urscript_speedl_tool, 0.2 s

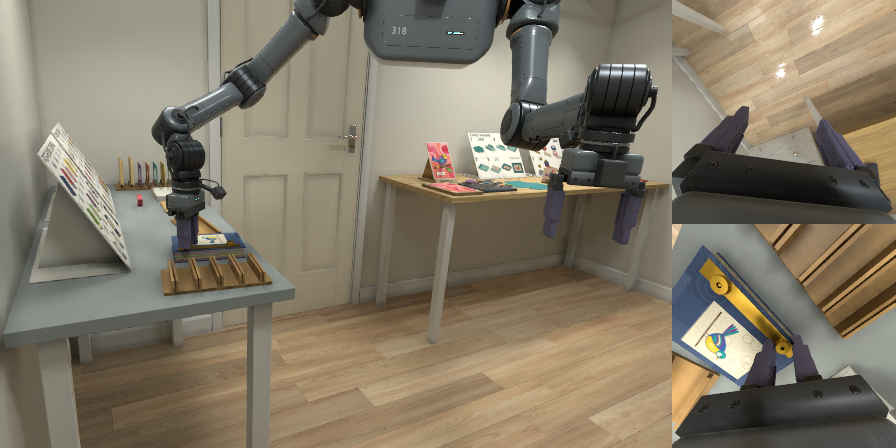R -339 348 1021, 0 100 0, -14 0 -99, 26. L 394 169 650, 0 100 0, 99 0 -11, 94. Base. Camera 397, 2 27 96, 100 -6 0

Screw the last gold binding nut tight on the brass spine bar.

speedl(in_tool([-0.004, -0.001, 0.002, 0.01, 0.01, -1.77]), a=5) # right
rq_move(165) # right
speedl(in_tool([0.000, 0.000, 0.000, 0.00, 0.00, 0.00]), a=5) # left
rq_move(0) # left
set_base([0.000, 0.000, 0.00])
